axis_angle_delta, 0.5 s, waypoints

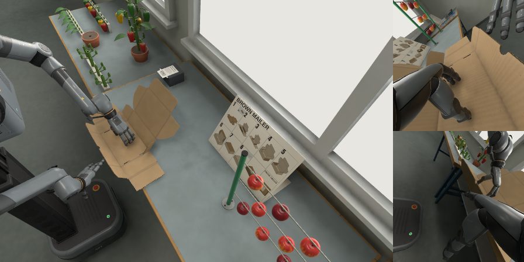R 190 -193 818, 3 -3 -100, 61 80 -1, 96, tips 17 -13 122, 33 143 97, 6 153 101, -24 157 75. L 417 -21 818, 1 -2 -100, -30 95 -2, 76, tips 16 0 123, 28 -91 125, 6 -92 124, -17 -93 121. Base. Camera 324 -862 1895, 34 50 -80, 84 -54 2

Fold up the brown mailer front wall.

right position: -0.1 -6.6 -1.2; rotation: -0.61 0.77 -0.19 9.9; thumb: 0.0 0.0 0.0; middle: 0.0 -0.1 0.0; ring: 0.2 -1.4 2.3
left position: -0.2 0.2 -1.1; rotation: 0.07 0.99 -0.13 0.7; gripper: 7.5; thumb: 0.0 -0.2 0.1; index: 0.0 -0.1 0.0; middle: 0.0 0.0 0.1; ring: 0.0 -0.1 0.0
base: 0.0 0.0 0.0
